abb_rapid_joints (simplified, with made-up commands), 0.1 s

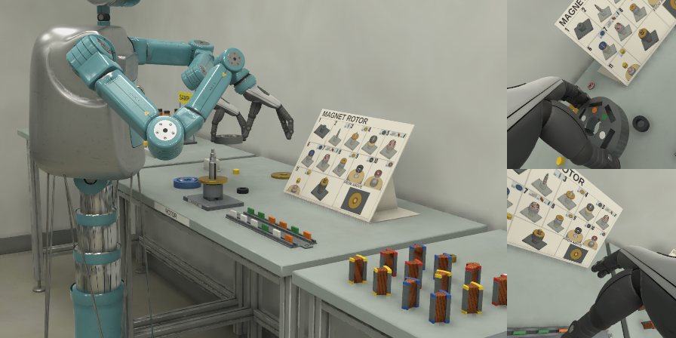R joints 46 24 -26 114 25 -106 33, 513 -197 240, 0 0 -100, 100 0 0, 96, tips 15 -12 123, 21 106 124, 4 106 125. L joints 91 38 -104 132 43 -95 115, 403 144 175, 0 -1 -100, -96 -29 0, 85, tips 15 3 124, 22 -97 125, 4 -97 126. Torso joints 395. Base. Camera 430 -2204 551, 2 98 -20, 100 -2 1
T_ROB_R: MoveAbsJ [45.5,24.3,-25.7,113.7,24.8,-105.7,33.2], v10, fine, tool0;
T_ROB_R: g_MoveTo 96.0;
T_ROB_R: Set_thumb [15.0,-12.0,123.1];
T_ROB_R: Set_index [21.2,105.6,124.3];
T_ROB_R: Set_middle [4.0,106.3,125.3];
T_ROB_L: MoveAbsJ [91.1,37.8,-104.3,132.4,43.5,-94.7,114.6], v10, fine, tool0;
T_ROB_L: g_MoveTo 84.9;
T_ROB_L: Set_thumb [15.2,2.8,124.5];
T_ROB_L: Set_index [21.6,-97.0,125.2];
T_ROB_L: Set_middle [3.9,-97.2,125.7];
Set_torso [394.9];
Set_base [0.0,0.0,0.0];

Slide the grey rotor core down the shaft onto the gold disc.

T_ROB_R: MoveAbsJ [45.4,24.3,-25.7,113.8,24.8,-105.6,33.2], v10, fine, tool0;
T_ROB_L: MoveAbsJ [91.4,26.6,-101.3,129.4,49.9,-103.2,124.2], v500, fine, tool0;
T_ROB_L: g_MoveTo 70.1;
T_ROB_L: Set_thumb [16.5,-36.3,122.4];
T_ROB_L: Set_index [20.3,-71.2,125.4];
T_ROB_L: Set_middle [4.4,-82.0,125.3];
Set_base [0.0,-0.2,0.0];
